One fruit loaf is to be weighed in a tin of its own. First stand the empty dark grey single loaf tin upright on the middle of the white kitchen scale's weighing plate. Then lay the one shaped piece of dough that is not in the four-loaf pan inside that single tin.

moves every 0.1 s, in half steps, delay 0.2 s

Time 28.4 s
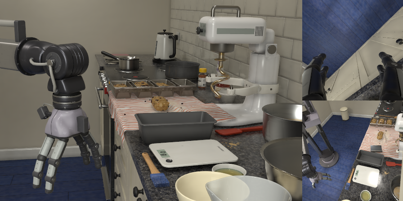C514 R455595448500600500557500582126t518426647i518574647m482574647r482426647e434533461

hold
R501500510500498500500
R501500526500496498500
R501500550498492496500
R502500572495488494500
R504500592495482494500
R505500604497480492500
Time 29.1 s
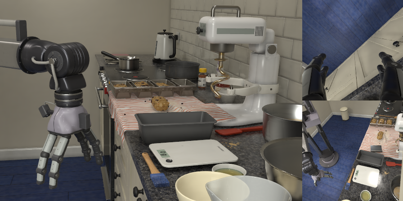C514 R456595455502600499554500584126t518426647i518574647m482574647r482426647e433533466

R507498606497480492500
R507498606497480490500
R509498604497478490500
R511500599497478490500
R512498595497478490500
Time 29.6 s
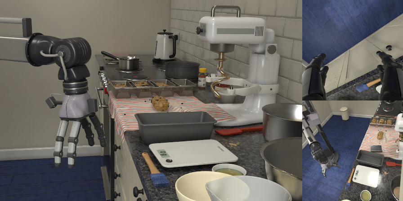C514 R457594481509600496538500593126t518426647i518574647m482574647r482426647e429533491

R514498593497480490500
R516496591499480492500
R517496587499480492500
R519496582499478490500
R519496580499478490500
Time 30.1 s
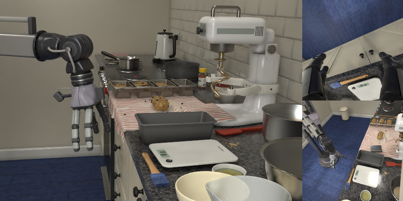C514 R461594506517598496520500598126t518426647i518574647m482574647r482426647e427533514

R521496578499478490500
R522496574501480490500
R524496572501480490500
R523496568501480490500
R525496564501480490500
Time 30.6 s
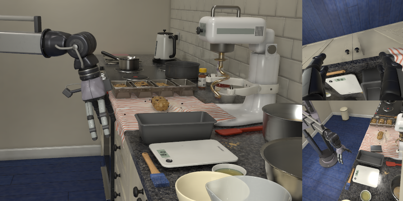C514 R467593526526596500501500600126t518426647i518574647m482574647r482426647e426533530

R524494554501482492500
R521494544501484494500
R516496535501488494500
R510498521502492496500
R505498512
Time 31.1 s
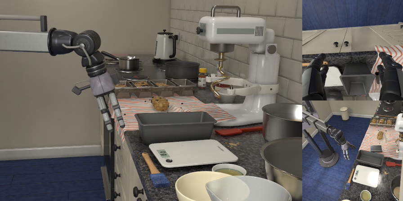C514 R473591540533594505485500599126t518426647i518574647m482574647r482426647e428533541

hold
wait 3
Rt500494497i500506497m500506497r500494497
Rt500485491i500516492m500516492r500484492
Rt500478485i500524486m500524486r500476486
Rt500478483i500523484m500523484r500477484
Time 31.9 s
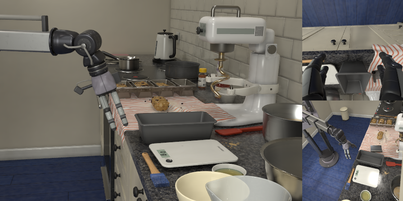C514 R474591542534594506483500598126t518423645i518576646m482576646r482424646e428533542

Rt500486488
Rt500494494
hold
hold
R514500502
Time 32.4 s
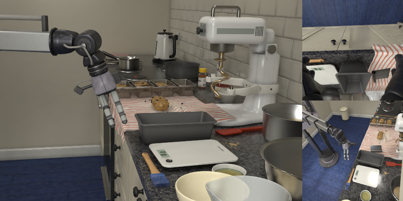C514 R474591542534594506483500599126t518399627i518601630m482601630r482399630e428533542

R531500505
R555502510
R572500512
R590500516
R598500518
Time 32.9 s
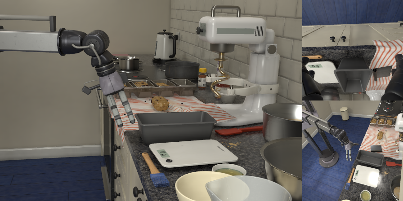C514 R484591544534594506483500598126t518399627i518600630m482600630r482400630e438533544

R602500517
R600500517
R594500518
R586500517
R568500511500498498500
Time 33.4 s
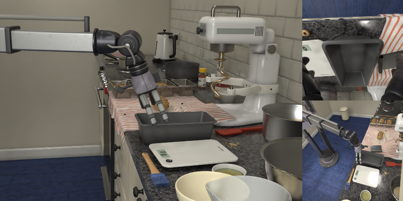C514 R507591548533594506483500598126t518399627i518600630m482600630r482400630e459533547

R551500509
R529500505
R512500503
hold
R502500500
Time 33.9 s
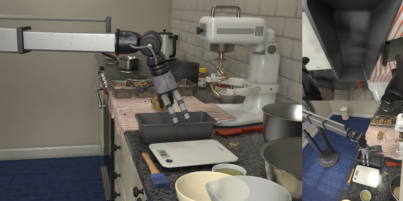C514 R521591551534594506482500598126t518399627i518600630m482600630r482400630e475533549

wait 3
R500508500e500508500
R500518500e500518500
R500522500e500522500
R500514500e500514500
hold
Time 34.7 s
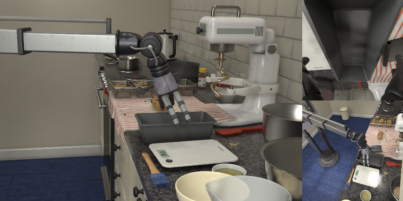C514 R521593551534594506482500598126t518399627i518600630m482600630r482400630e475535549

hold
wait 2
Rt500505504i500494503m500494503r500506503
Rt500511509i500488507m500488507r500512507
Rt500512510i500487508m500487508r500513508
Rt500512510i500488509m500488509r500512509
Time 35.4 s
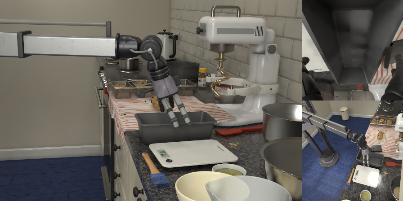C514 R521594551534594506482500598126t518401629i518597632m482597632r482403632e475537549

Rt500511508i500488508m500488508r500512508
Rt500512508i500488508m500488508r500512508
Rt500511507i500487506m500487506r500513506
Rt500510504i500488504m500488504r500512504
Rt500509502i500496501m500495502r500505502
